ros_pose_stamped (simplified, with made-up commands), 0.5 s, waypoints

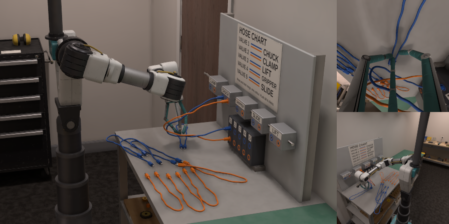R 512 71 49, 8 -29 -95, 84 -50 22, 14, tips 0 -6 199, 23 13 200, -6 4 200. Base. Camera -233 -2191 1025, 28 90 -34, 96 -29 1
pose: {position: {x: 0.5122, y: 0.0710, z: 0.0495}, orientation: {x: 0.864, y: 0.481, z: -0.037, w: 0.146}}
gripper: {position: 0.0141}
thumb: {thumb_x: 0.0000, thumb_y: -0.0065, thumb_z: 0.1994}
index: {index_x: 0.0231, index_y: 0.0133, index_z: 0.1996}
middle: {middle_x: -0.0063, middle_y: 0.0035, middle_z: 0.1996}
base: {forward: 0.0000, left: 0.0000, turn_left: 0.000}

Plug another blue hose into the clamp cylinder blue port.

pose: {position: {x: 0.5016, y: 0.0385, z: 0.0328}, orientation: {x: 0.967, y: 0.222, z: -0.038, w: 0.117}}
gripper: {position: 0.0132}
thumb: {thumb_x: 0.0000, thumb_y: -0.0060, thumb_z: 0.1990}
index: {index_x: 0.0229, index_y: 0.0132, index_z: 0.1996}
middle: {middle_x: -0.0057, middle_y: 0.0022, middle_z: 0.1992}
base: {forward: -0.0003, left: 0.0000, turn_left: 0.000}
